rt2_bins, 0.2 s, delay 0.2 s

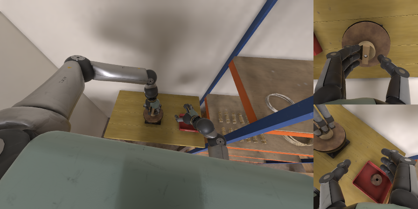R 458 -108 166, 62 34 -71, 66 -71 23, 75, tips 0 -47 145, 23 45 147, 0 45 147, -23 45 146. L 465 95 123, 0 -2 -100, 8 100 -2, 43, tips 0 39 145, 23 -22 146, 0 -22 147, -23 -22 147. Base. Camera 121 10 809, 50 8 -86, 16 -99 0

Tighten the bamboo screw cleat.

0 128 128 128 128 128 128 104 128 128 128 128 128 128 128 128 128 128 128 128 128 128 128 128 128 128 182 128 128 128 128 130 128 128 130 128 128 130 128 128 128 128
